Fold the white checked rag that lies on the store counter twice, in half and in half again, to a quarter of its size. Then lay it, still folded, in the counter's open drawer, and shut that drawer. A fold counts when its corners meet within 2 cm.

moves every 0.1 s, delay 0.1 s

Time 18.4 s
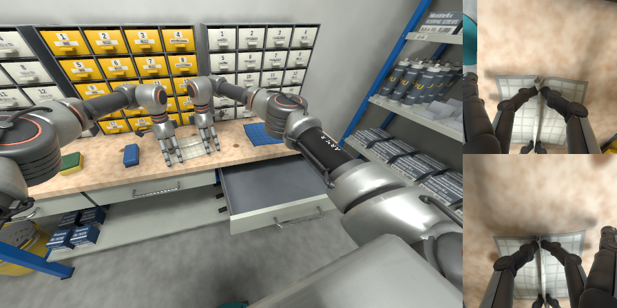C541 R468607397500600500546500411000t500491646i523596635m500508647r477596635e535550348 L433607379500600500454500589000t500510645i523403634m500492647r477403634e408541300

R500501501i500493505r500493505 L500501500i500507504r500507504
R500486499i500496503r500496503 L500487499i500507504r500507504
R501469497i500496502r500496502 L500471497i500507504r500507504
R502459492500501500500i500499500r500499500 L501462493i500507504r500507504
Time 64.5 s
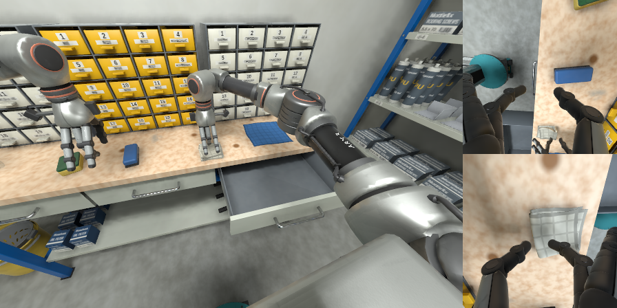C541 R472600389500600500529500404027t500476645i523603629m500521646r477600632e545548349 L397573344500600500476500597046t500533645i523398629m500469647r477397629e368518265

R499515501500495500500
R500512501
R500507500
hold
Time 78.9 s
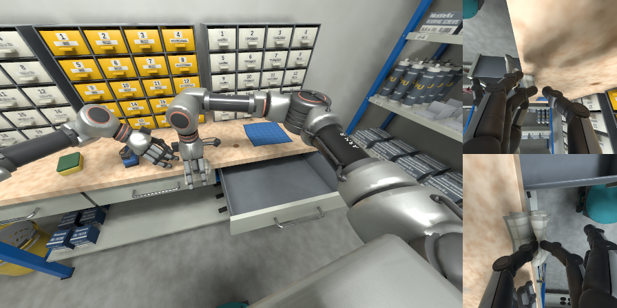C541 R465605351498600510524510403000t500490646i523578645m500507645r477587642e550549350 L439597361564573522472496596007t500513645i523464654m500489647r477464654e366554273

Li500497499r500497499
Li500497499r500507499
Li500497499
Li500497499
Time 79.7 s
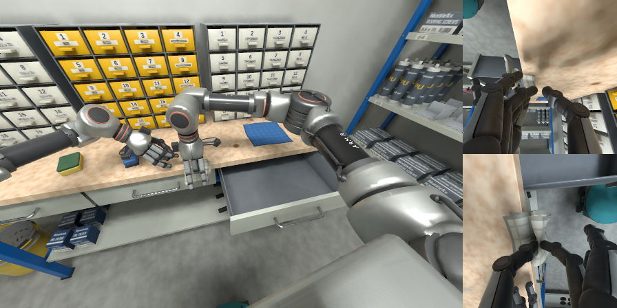C541 R465605351497600510524510403000t500490646i523578645m500507645r477587642e549549350 L439597361564573522472496596007t500513645i523463653m500489647r477477653e365554273

Li500497499r500507499
Lr500507498
Li500497499r500507498
hold
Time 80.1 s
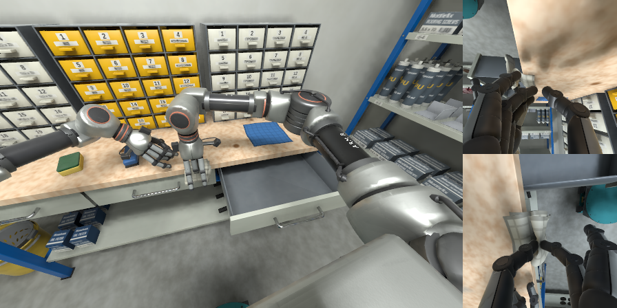C541 R465605351497600510524510403000t500490646i523578645m500507645r477587642e549549350 L439597361564573522472496596006t500513645i523460652m500489647r477485651e365554273

Li500497499r500504498
L501500501r500503499
L508500506i500497499r500503499
L516500512r500503499
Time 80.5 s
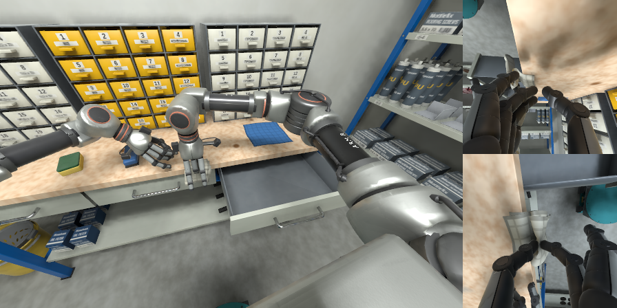C541 R465605351498600510524510403000t500490646i523578645m500507645r477587642e550549350 L439597362564573522472496596007t500513645i523457651m500489647r477490649e366554273

L519500516i500498499
L519500515i500498499
L518501512i500498499r500501499
L517502509i500498499
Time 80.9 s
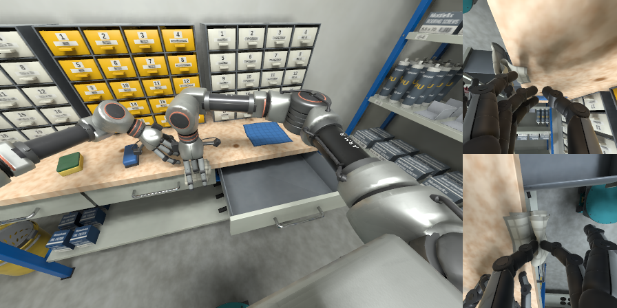C541 R465605351498600510524510403000t500490646i523578645m500507645r477587642e549549349 L447597368564573522472496596007t500513645i523455650m500489647r477493648e372554280

L516504506i500498499r500501499
L516505503i500498499r500501499
L509504501i500498499r500501499
L503501499i500498499r500501499
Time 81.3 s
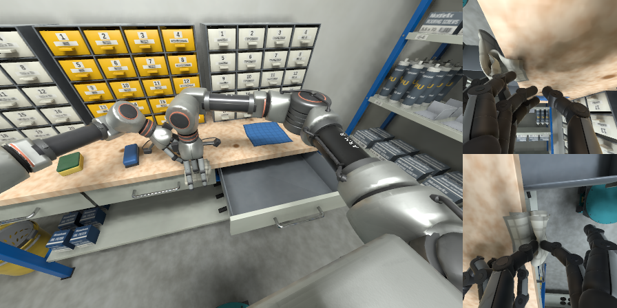C541 R465605351498600510524510403000t500490646i523578645m500507645r477587642e549549350 L454599370564573522472496596007t500513645i523453649m500489647r477494647e377555284

L500500499i500498499r500501499
Li500498499r500501499
L500501501i500498499r500501499
L503505504r500501499
L505509507500500499500r500501499
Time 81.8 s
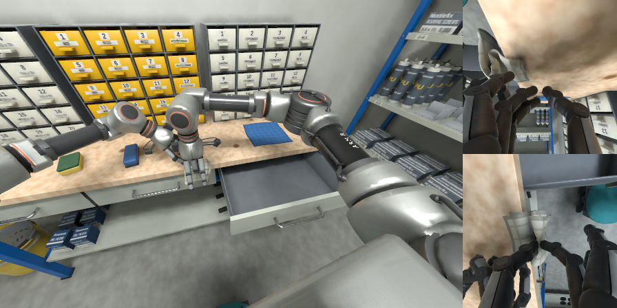C541 R465605351497600510524510403000t500490646i523578645m500507645r477587642e549549350 L455599371564573522472496596007t500513645i523450647m500489647r477496646e378555285

L503510506r500501499
L501508503r500501499
Lr500501499
Lr500501499
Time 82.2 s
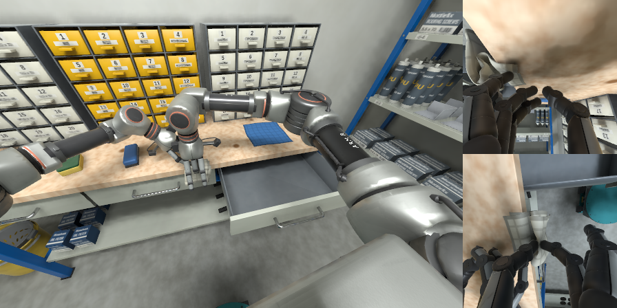C541 R465605351498600510524510403000t500490646i523578645m500507645r477587642e550549349 L456603373565573522472496596007t500513645i523449647m500489647r477497644e379558286

Lr500501499
L500501500r500501499
Li500499499r500501499
Lr500501499
L500501501r500501499
L499500505r500501499
L498500508r500501499
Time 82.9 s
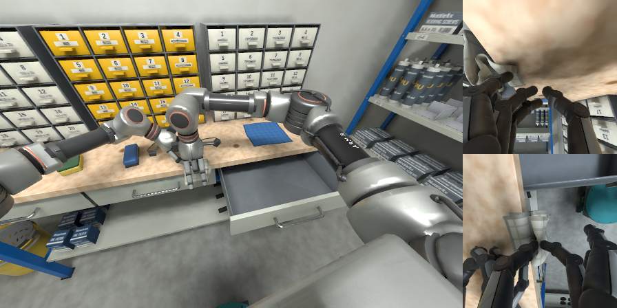C541 R465605351497600510524510403000t500490646i523578645m500507645r477587642e549549350 L456603373565573522472496596007t500513645i523448646m500489647r477500642e380558286

L498500510i500500501r500501499
L498500511i500501501r500501498
L498500511i500502501
L498500509i500504501r500501498
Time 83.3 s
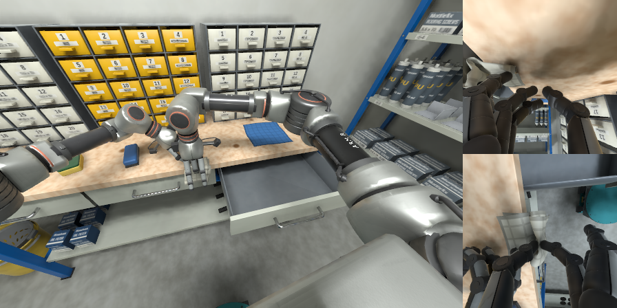C541 R465605351498600510524510403000t500490646i523578645m500507645r477587642e549549350 L455603377565573522472496596007t500513645i523447646m500489647r477501641e383559288

Li500504501r500501499
Li500504501
Li500504500
Li500502499
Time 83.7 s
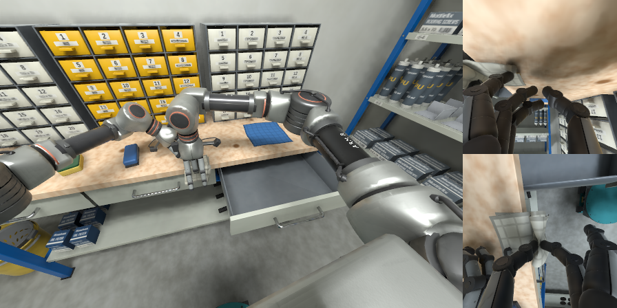C541 R465605351498599510524510403000t500490646i523578645m500507645r477587642e549549350 L455603379565573522472496596007t500513645i523450647m500489647r477502639e384559289

R500500502 L499501503i500499499
R498499509499500500500 L497500509502500501500i500497499
R496498515498500499500 L496499515504500501500i500495499
R496499517497500499500 L496499517504500501500
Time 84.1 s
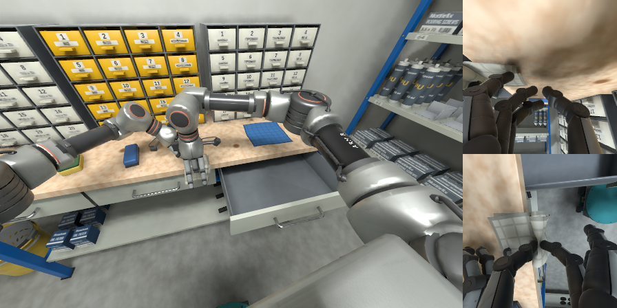C541 R465604352498600509524509403000t500490646i523578645m500507645r477587642e549549350 L454603381565573523472495596007t500513645i523450646m500489647r477502639e385559290

R496499517497500499500 L496499516504500501500i500499500
R496499517498500500500 L496499516504500501500i500502501
R496499517498500500500 L496499516504500501500
R496500517498500499500 L496499517504499501500
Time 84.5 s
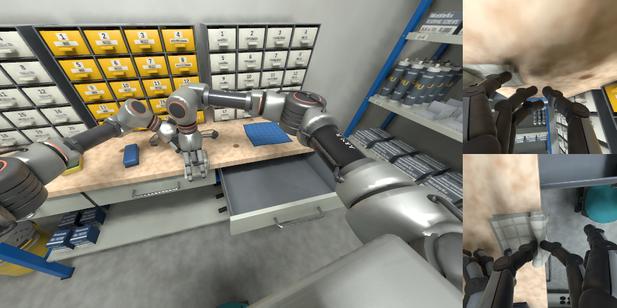C541 R463604360499600505524505403000t500490646i523578645m500507645r477587642e546549349 L452602388564572527472489595007t500513645i523447646m500489647r477502639e390560293

R496500517498500499500 L496499517504499501500i500503501
R496501517498500500500 L496499517504500501500
R495501517499500500500 L497499517504500501500i500503501
R496501517 L496500517504500501500i500503501
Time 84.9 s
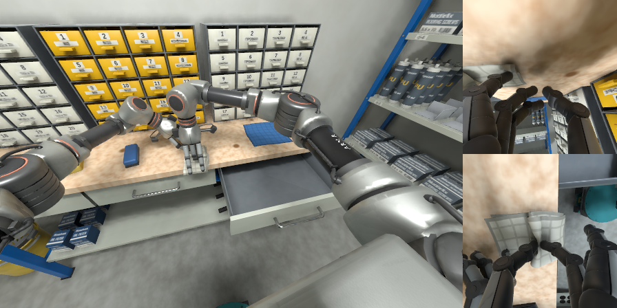C541 R461604367500600501524501403000t500490646i523578645m500507645r477587642e542550349 L450602395563571531473484595007t500513645i523449647m500489647r477502639e397561296

R496501517 L496499516504499501500
R496502517 L496499516504499501500i500503500
R497502515 L497500515504500501500i500501499
R498501508 L498500509i500499499
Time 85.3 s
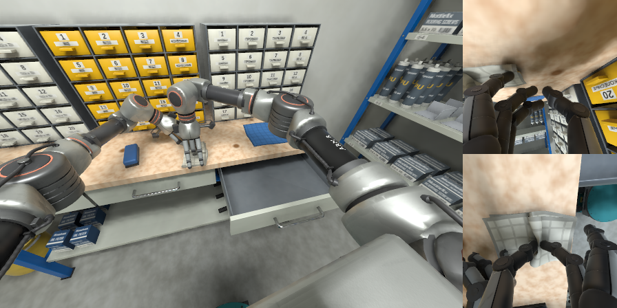C541 R459604375500600500524500403000t500490646i523578645m500507646r477587642e538550348 L449601403562570534472479594007t500513645i523450647m500489647r477502639e405562299

Li500497499
Li500497499
hold
Li500498500
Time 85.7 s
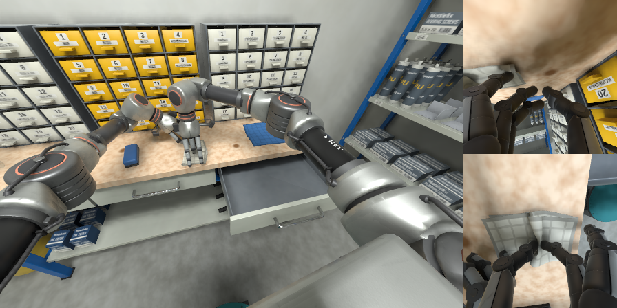C541 R459604377500600501524501403000t500490646i523578645m500507645r477587642e537550348 L448601405562570536473477593007t500513645i523449646m500489647r477502639e409562301

Rr500503498 Li500499501
Rt500506496i500505497m500493496r500504497 L500501501i500502501
R500499500t500491499i500515491m500509500r500511492 L500502500i500502501
R500498501t500480499i500518489m500521501 Li500503501
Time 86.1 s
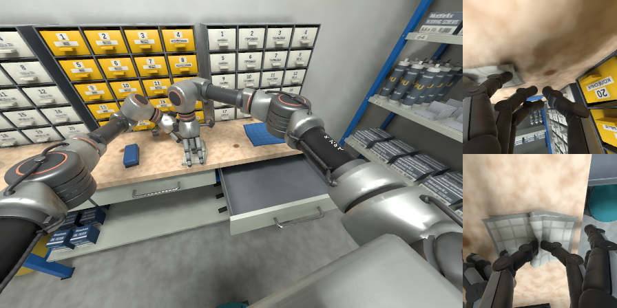C541 R459604377500600501524501403001t500489645i523580644m500508645r477587641e537550348 L448601405562570536473477593007t500513645i523448646m500489647r477502639e409562301

R500498501t500477500i500515491m500524502 L500502501
R500497500t500483500i500510493m500517501r500504497
R500495500t500491500i500507494r500504497
R499490501t500497500i500505496r500504496 L500502502502500501500
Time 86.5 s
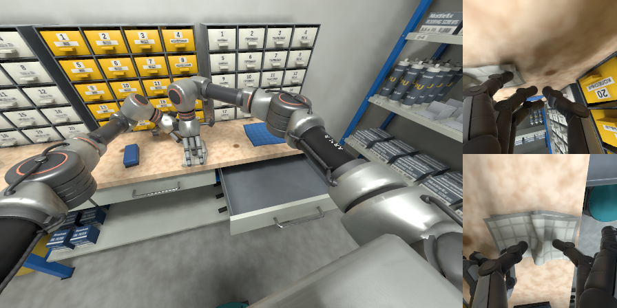C541 R459603377500600501524501403043t500469645i523598633m500530647r477597634e536550348 L448601405562570535473477593007t500513645i523449647m500489647r477502639e409562301

R499485503 L500501504503500501500i500501500
R499485505r500504496 L498501508504500501500
R498488506r500507494 L498501511505500501500
R498493508 L498500511506500501500i500500499
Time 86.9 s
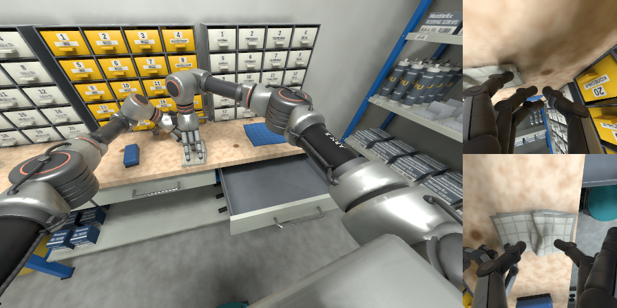C541 R458597378500600501524501403046t500468645i523603629m500531646r477597634e536547347 L447601407561570538473473592007t500513645i523450647m500489647r477502639e410563301

R497498509r500504496 L498500511506500502500i500499499
R497500511 L497500512506499502500
R497500511499500500500 L498500511506500501500i500498500
R498500508r500501499 L498502509505500501500i500500501e514505502
